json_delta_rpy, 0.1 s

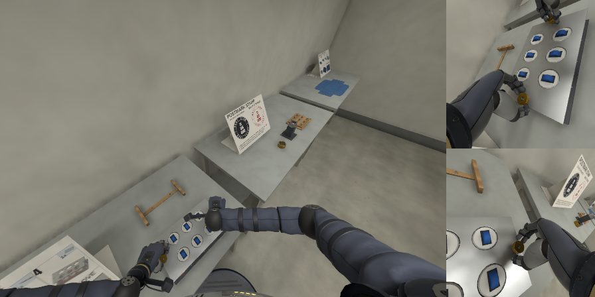R 423 30 62, 1 -1 -100, 100 -2 1, 34, tips 15 22 124, 24 72 125, 6 71 125, -10 40 63, -21 39 57. L 242 234 63, 0 0 -100, -100 3 0, 31, tips 15 -23 124, 24 -69 125, 6 -69 124, -10 -40 61, -22 -40 55. Base. Camera 130 -3 799, 70 -3 -71, -4 -100 0

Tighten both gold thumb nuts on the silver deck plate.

{"right": {"position": {"x": -0.2, "y": 0.3, "z": -0.2}, "rotation": {"roll": 0.1, "pitch": 0.1, "yaw": 12.9}, "grip": 0.25, "thumb": {"thumb_x": -0.1, "thumb_y": 3.3, "thumb_z": 0.0}, "index": {"index_x": 0.1, "index_y": -2.1, "index_z": 0.0}, "middle": {"middle_x": 0.5, "middle_y": -2.8, "middle_z": 0.0}, "ring": {"ring_x": 0.0, "ring_y": 0.0, "ring_z": 1.2}}, "left": {"rotation": {"roll": 0.1, "pitch": -0.1, "yaw": 12.8}, "grip": 0.24, "thumb": {"thumb_x": 0.0, "thumb_y": -2.2, "thumb_z": 0.5}, "index": {"index_x": 0.0, "index_y": 2.6, "index_z": 0.0}, "middle": {"middle_x": 0.0, "middle_y": 1.6, "middle_z": 0.5}, "ring": {"ring_x": 0.0, "ring_y": 0.0, "ring_z": 2.4}, "little": {"little_x": 0.0, "little_y": 0.5, "little_z": 2.0}}}
